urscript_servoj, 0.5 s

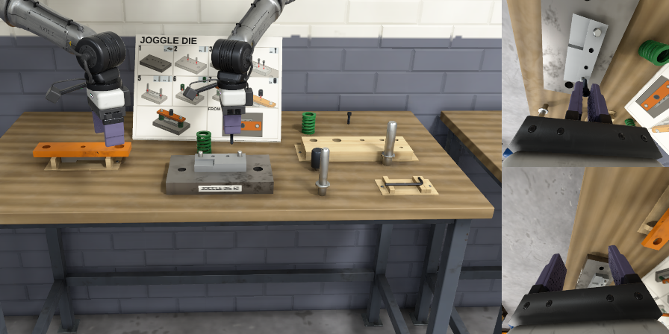R joints -44 34 -29 127 0 -74 123, 55 -224 174, -1 -1 -100, -98 -18 1, 70. L joints -46 9 -39 111 -23 -70 121, -3 67 131, -1 0 -100, -98 20 1, 12. Torso joints 711. Base. Camera 1181 -300 636, -85 30 -44, 32 95 2
servoj([-0.7760, 0.5899, -0.5069, 2.2110, 0.0074, -1.2834, 2.1491]) # right
rq_move(65) # right
servoj([-0.8015, 0.1643, -0.6807, 1.9357, -0.3968, -1.2283, 2.1127]) # left
rq_move(222) # left
set_torso([0.711])
set_base([0.000, 0.000, 0.0000])

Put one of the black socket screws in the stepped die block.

servoj([-0.7764, 0.5904, -0.5066, 2.2100, 0.0080, -1.2815, 2.1491]) # right
servoj([-0.8205, 0.0217, -0.6665, 1.7934, -0.5041, -1.1468, 2.3000]) # left
rq_move(255) # left
